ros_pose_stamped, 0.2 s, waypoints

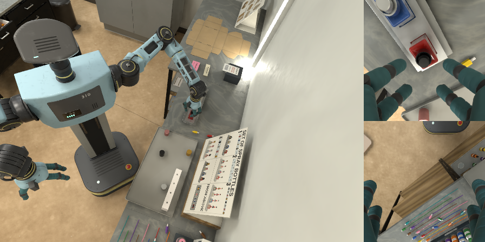R 358 -201 399, 0 0 -100, 0 100 0, 112, tips 19 -66 131, 19 66 131, -19 66 131, -19 -66 131. L 207 550 107, 0 0 -100, 99 14 0, 43, tips 19 30 131, 19 -29 131, -19 -24 130, -19 24 130. Base. Camera 711 16 1198, -37 35 -86, 51 85 13
right_pose: {position: {x: 0.3576, y: -0.2014, z: 0.3989}, orientation: {x: 0.001, y: -1.000, z: 0.000, w: 0.001}}
right_gripper: {position: 0.1117}
right_thumb: {thumb_x: 0.0186, thumb_y: -0.0658, thumb_z: 0.1312}
right_index: {index_x: 0.0186, index_y: 0.0657, index_z: 0.1312}
right_middle: {middle_x: -0.0186, middle_y: 0.0657, middle_z: 0.1312}
right_ring: {ring_x: -0.0186, ring_y: -0.0657, ring_z: 0.1312}
left_pose: {position: {x: 0.2072, y: 0.5498, z: 0.1072}, orientation: {x: 0.657, y: 0.754, z: 0.000, w: 0.000}}
left_gripper: {position: 0.0429}
left_thumb: {thumb_x: 0.0190, thumb_y: 0.0297, thumb_z: 0.1308}
left_index: {index_x: 0.0186, index_y: -0.0293, index_z: 0.1305}
left_middle: {middle_x: -0.0186, middle_y: -0.0238, middle_z: 0.1302}
left_ring: {ring_x: -0.0186, ring_y: 0.0238, ring_z: 0.1301}
base: {forward: 0.0000, left: 0.0000, turn_left: 0.000}

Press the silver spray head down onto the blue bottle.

right_pose: {position: {x: 0.3573, y: -0.2016, z: 0.3988}, orientation: {x: 0.001, y: -1.000, z: 0.000, w: 0.000}}
left_pose: {position: {x: 0.2125, y: 0.5507, z: 0.1118}, orientation: {x: 0.540, y: 0.842, z: -0.001, w: 0.000}}
left_gripper: {position: 0.0472}
left_thumb: {thumb_x: 0.0190, thumb_y: 0.0320, thumb_z: 0.1306}
left_index: {index_x: 0.0186, index_y: -0.0316, index_z: 0.1304}
left_middle: {middle_x: -0.0186, middle_y: -0.0302, middle_z: 0.1306}
left_ring: {ring_x: -0.0186, ring_y: 0.0308, ring_z: 0.1309}
